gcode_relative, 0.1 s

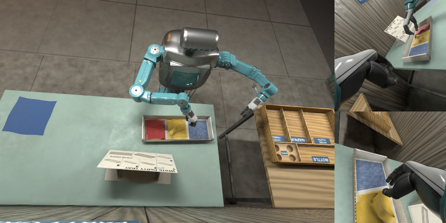R 489 24 924, 0 0 -100, 67 74 0, 20, tips 15 29 124, 21 64 125, 4 64 125. L 430 395 991, 20 -19 -96, -71 65 -28, 27, tips 15 -26 124, 21 -68 125, 4 -68 125. Base. Camera 960 -275 2076, -42 11 -90, 0 99 13

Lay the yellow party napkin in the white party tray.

T1 G91 G1 X0.1 Y-2.4 Z-1.0 A0.3 B-0.3 C-0.3 S22.9
T1 M100 (thumb) 0.1 -2.6 0.1
T1 M100 (index) -0.1 3.0 0.2
T1 M100 (middle) 0.0 2.9 0.0
